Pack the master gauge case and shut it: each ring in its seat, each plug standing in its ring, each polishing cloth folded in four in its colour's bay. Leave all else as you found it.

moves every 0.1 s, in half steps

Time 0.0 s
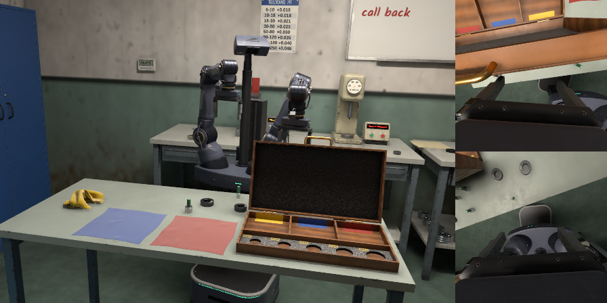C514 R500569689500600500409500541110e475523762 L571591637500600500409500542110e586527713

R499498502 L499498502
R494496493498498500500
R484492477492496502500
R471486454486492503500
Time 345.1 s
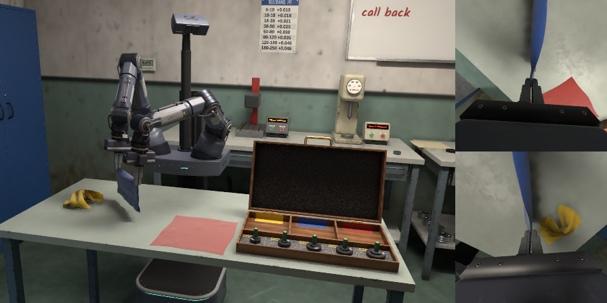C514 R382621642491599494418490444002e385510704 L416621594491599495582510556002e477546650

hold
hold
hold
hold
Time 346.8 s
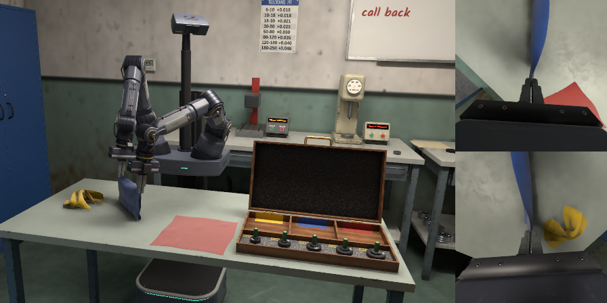C514 R385631644486599491419484444002e391512700 L418631596486599491582516555002e481547650

R523518517494500508500 L523516519494500508500
R525516519494500508500 L525514519494500510500
R525516519496500509500 L525516517496500509500
R525518517494500510500 L525518517496500509500
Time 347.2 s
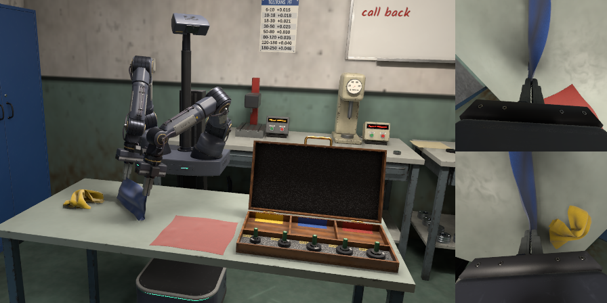C514 R390634647480597487420477445002e400513700 L423634599480597487580523555002e489544651

R523518517494500510500 L523518517494500508500
R523518517494500508500 L523516517494500508500
R523520517494500508500 L522518515494500510500
R523522517494500510500 L522520515494500510500
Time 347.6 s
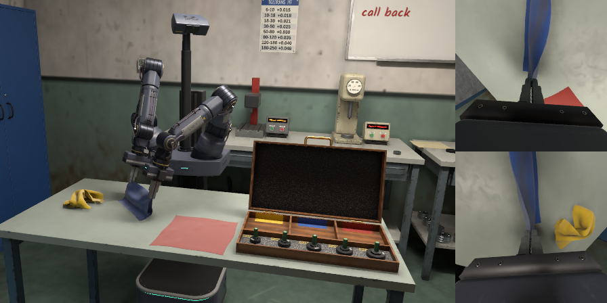C514 R394639650475595483421469446002e411515700 L428638602474595483579531553002e496542652

R522520515494500510500 L522522515494500510500
R522520515494500510500 L521520518494500510500
R522520515494500508500 L521520518494500508500
R522518515494500508500 L521520518494500508500
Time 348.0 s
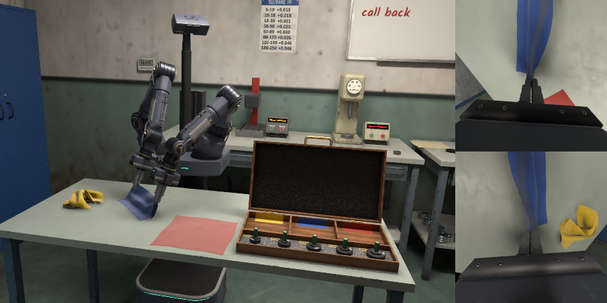C514 R399643653469593479424462448002e425519702 L432643605469593479577538552002e501541653

R520518516494500508500 L520520516494500510500
R521522518494500510500 L521518518494500510500
R521522518494500510500 L519518518494500508500
R520520516494500510500 L519520518494500508500
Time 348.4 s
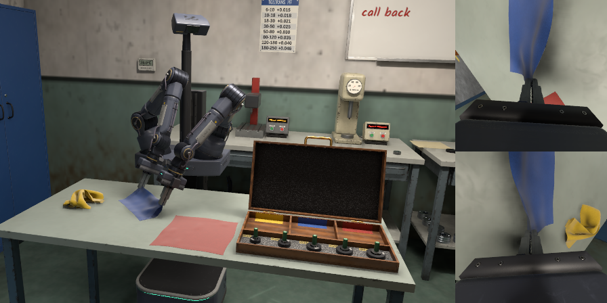C514 R404647656462589475426455450002e438526706 L437647608463589475574545550002e504540655

R520518516494500508500 L520522516494500510500
R520520516494500508500 L522522515494500510500
R521520518494500508500 L522518515494500508500
R521518518496500507500 L521516518495500505500
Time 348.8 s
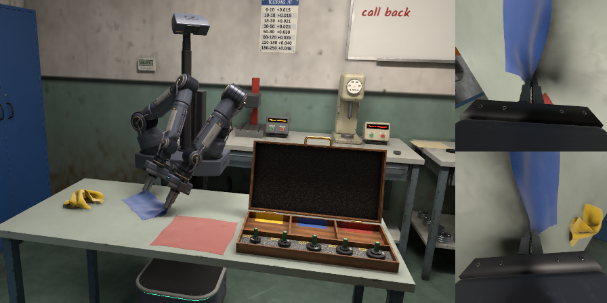C514 R408652659457586471429448452002e450533712 L441652611457586471571551548002e506539655

R518514516 L520514516497500505500
R515510513 L518512514
R511506510500500500500 L511506512
L504502507
